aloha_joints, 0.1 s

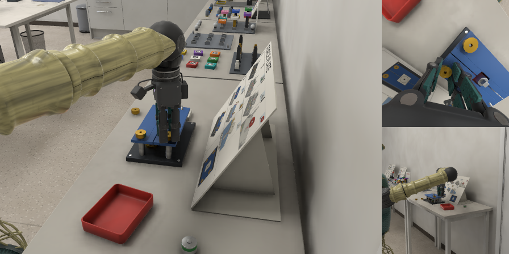R joints 110 27 77 93 108 85 -130, 770 -16 911, 0 1 -100, -24 97 1, 24. Torso joints 463. Base. Camera 822 -769 1358, 1 87 -50, 100 0 1
[1.921, 0.479, 1.345, 1.629, 1.877, 1.489, -2.277, 0.21, 0.463, 0.000, 0.000, 0.000]

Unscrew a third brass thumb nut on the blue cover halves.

[1.903, 0.481, 1.370, 1.628, 1.865, 1.506, -2.564, 0.35, 0.463, 0.000, 0.000, 0.000]
